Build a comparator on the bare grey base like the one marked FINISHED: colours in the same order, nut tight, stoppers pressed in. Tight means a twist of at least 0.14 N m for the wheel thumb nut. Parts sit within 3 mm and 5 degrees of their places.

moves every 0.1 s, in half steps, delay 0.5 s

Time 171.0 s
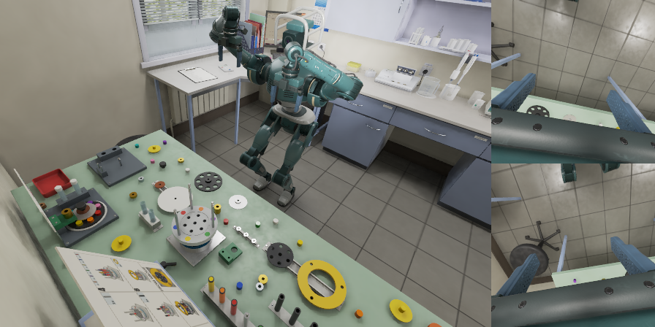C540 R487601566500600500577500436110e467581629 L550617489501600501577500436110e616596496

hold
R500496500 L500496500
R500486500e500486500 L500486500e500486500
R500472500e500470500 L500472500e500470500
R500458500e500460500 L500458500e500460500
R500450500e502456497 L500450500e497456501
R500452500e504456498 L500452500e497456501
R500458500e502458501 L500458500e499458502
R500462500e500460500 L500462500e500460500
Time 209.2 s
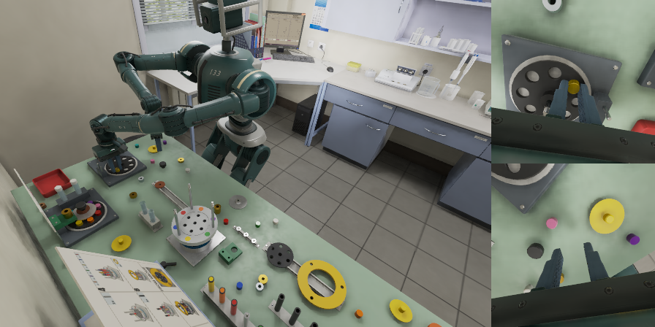C540 R413672475500600500468500595033e370599534 L378679443500600500434500425017e449607427

hold
L500492500e498488499
L500482500
L509470497500498500508
L527458489500496500500
L553456477500492500500
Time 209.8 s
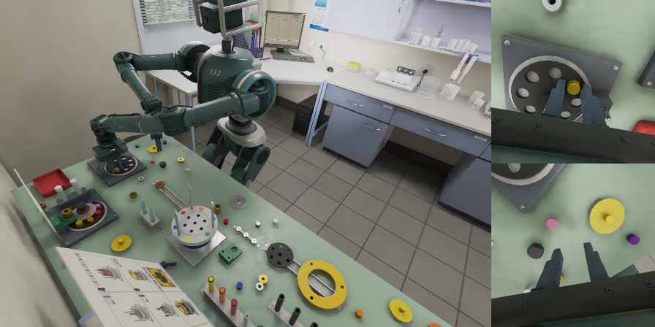C540 R413672475500600500468500595033e370599534 L378680443500600500434500425025e449607427

L586462468503488499500
R499502494 L609468461503486499500e583462399
R493502486e501500496 L623472459501484498500e595460409
R483506475e503500485 L627474459501482498500e600468420
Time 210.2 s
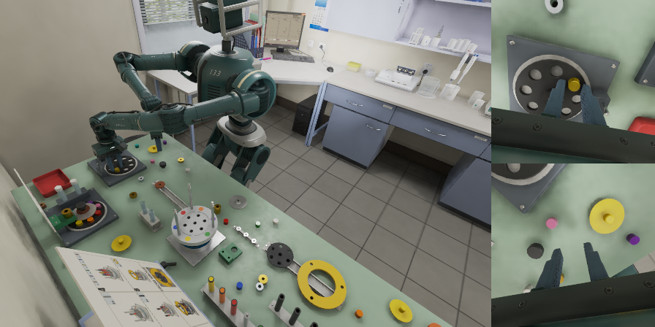C540 R413672475500600500468500595033e370599534 L379676443500600500435500424029e449604425

R476512463 L629476460501482498500e611474429
R478514461 L629474460501482498500e615476441
R483514472 L629474460502482497500e623480451
R488510482 L628472457502482497500e630484463
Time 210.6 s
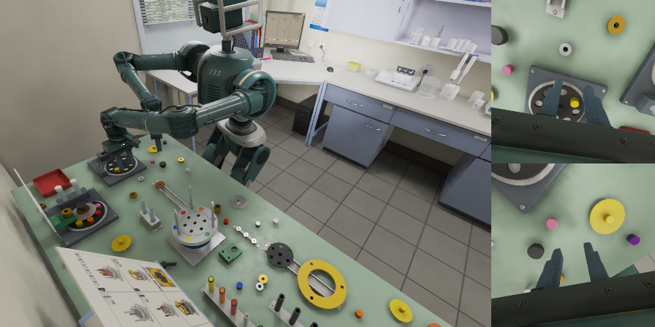C540 R413672475500600500468500595033e371599534 L396667436499600500441499419033e463596406

L628472455501482498500e638490476
L627472452499482497500
L625472448499482497500
L622472441501482498500
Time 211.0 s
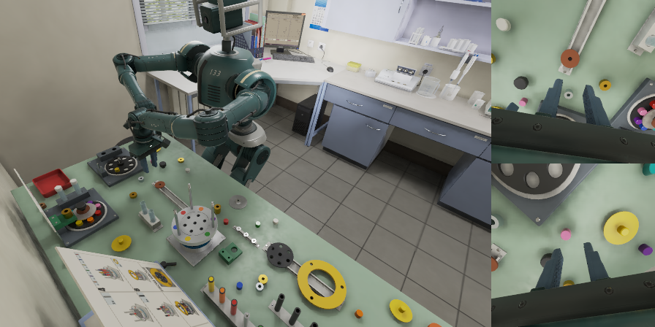C540 R409674468500600500468500595033e371600530 L424661427499600500453499412033e487589390

L619472435501482498500
L614480429499482497500
L607492424499484497500
L592514426499486497500
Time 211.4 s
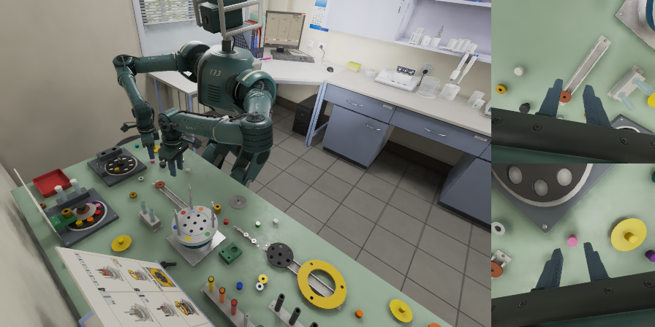C540 R407676466500600500468500595033e372601529 L452655417499600500465500406033e518587384

L574542434499488497500
L555552450499490497500
L536542464
L521526478498496499500
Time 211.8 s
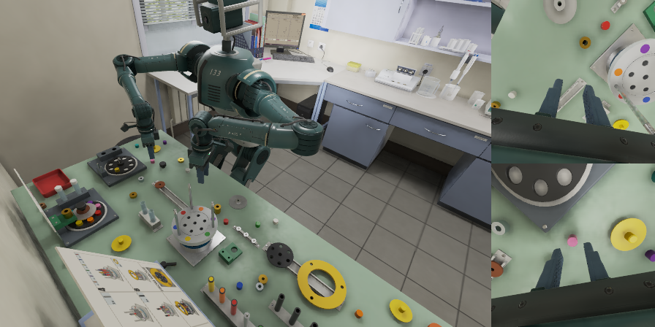C540 R407675466500600500468500595033e372601529 L478649403499600500478500402033e552593391

L508510491
hold
L500500500
hold
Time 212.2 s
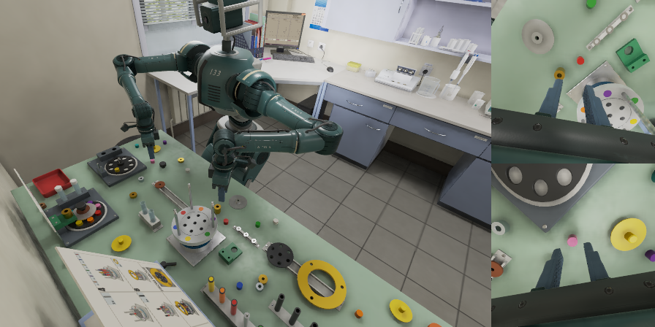C540 R407675466500600500468500595033e372601529 L494656390500600500488500401033e568598402

R498510499 L498516499500496500500
R497526498 L494546498500486500500
R498536499 L494564498500486500500
R499534502 L498564499500492500500
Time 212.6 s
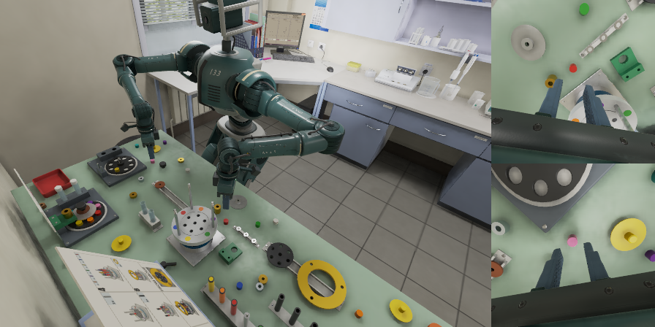C540 R407676466500600500468500595033e372601529 L496659387500600500489500401033e569598403

R499522502500500500478 L500558500
R500512500 L502556501
L502550501
L500542500
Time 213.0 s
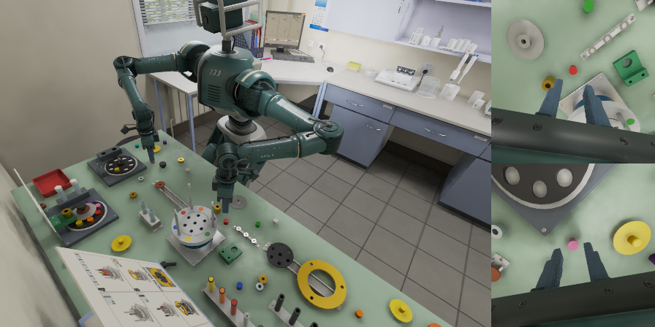C540 R407679465500600500468500595033e372602529 L496666387500600500496500400033e568598402

L500530500500500500478
L500514500
R500500500500500500493
R500500500500500500504
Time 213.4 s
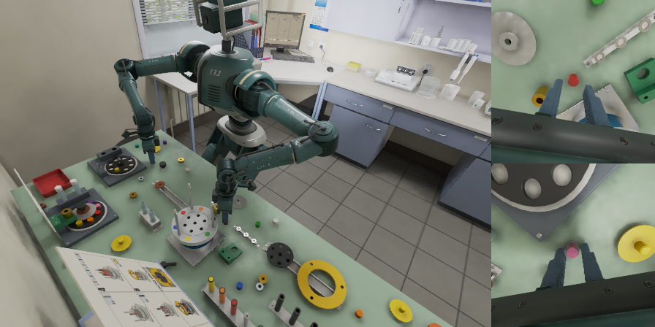C540 R406684465500600500468500595020e373605528 L495679387500600500498500400033e565598399

hold
hold
L500500500500500500493
L500500500500500500504
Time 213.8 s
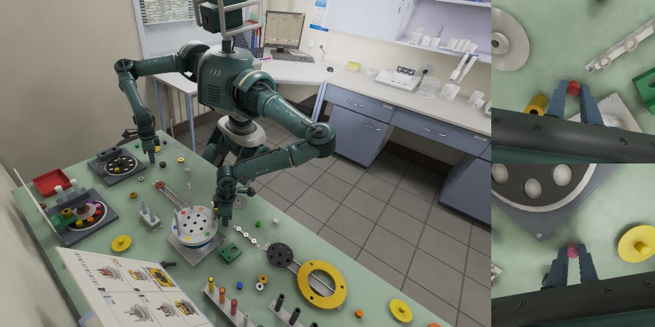C540 R406684465500600500468500595016e373605528 L495684387500600500498500400018e563598398

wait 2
R500488500
R498474499
R488458497
R473448494
R451452491
R435466486
R429492484
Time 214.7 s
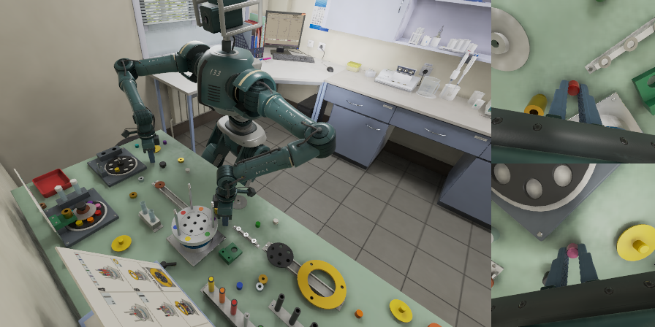C540 R406682465500600500468500595016e372605528 L495684387500600500498500400017e563598398

R432516487
R449522490
R467516492
R483508496
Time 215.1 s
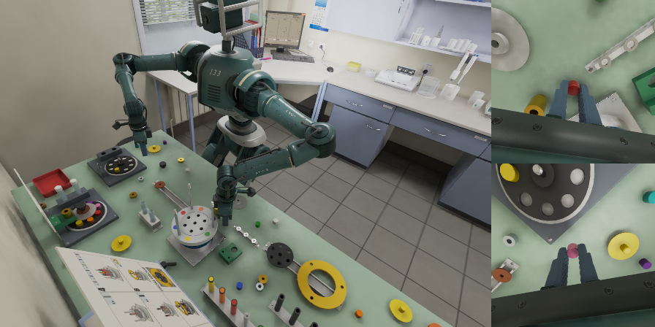C540 R398672464500600500468500595016e371599531 L495684387500600500498500400017e563598398

hold
hold
hold
R501508498
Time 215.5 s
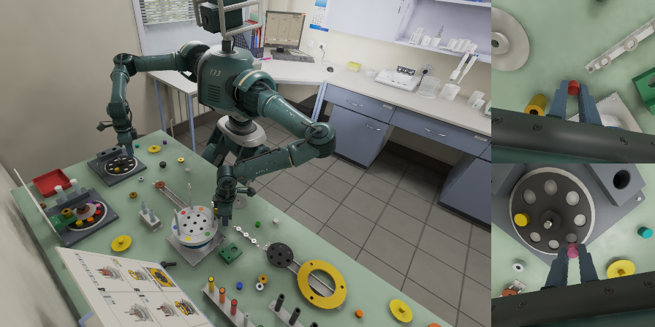C540 R385674461501600500468500595016e371600533 L495684387500600500498500400017e563598398

R501516498
R501520498
R500516500
R500512500
R500508500
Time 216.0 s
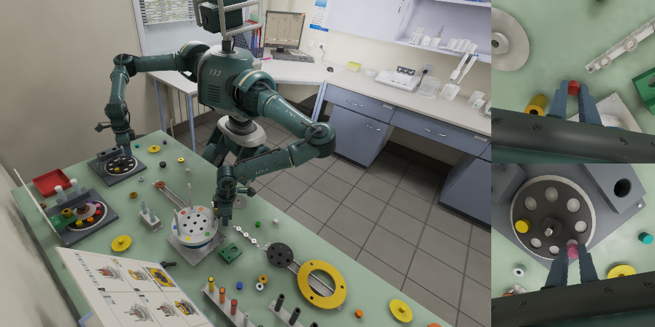C540 R384675461500600500468500595016e371601532 L495684387500600500498500400017e563598398

R500504500
hold
hold
R500500500
